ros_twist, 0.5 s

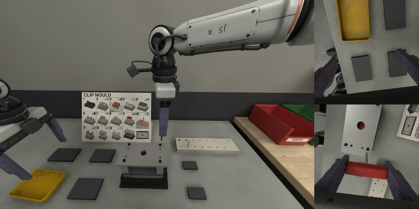R 452 -22 269, 0 0 -100, 100 3 0, 75. L 393 394 179, 0 0 -100, 100 -4 0, 128. Base. Camera 160 -1 527, 86 -1 -51, -1 -100 0

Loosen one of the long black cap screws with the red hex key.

right_twist: {linear: {x: 0.007, y: 0.012, z: -0.047}, angular: {x: -0.01, y: 0.00, z: 0.84}}
right_gripper: {position: 0.065}
left_twist: {linear: {x: 0.000, y: 0.000, z: 0.000}, angular: {x: 0.00, y: 0.00, z: 0.00}}
left_gripper: {position: 0.128}
cmd_vel: {linear: {x: 0.000, y: 0.000}, angular: {z: 0.000}}
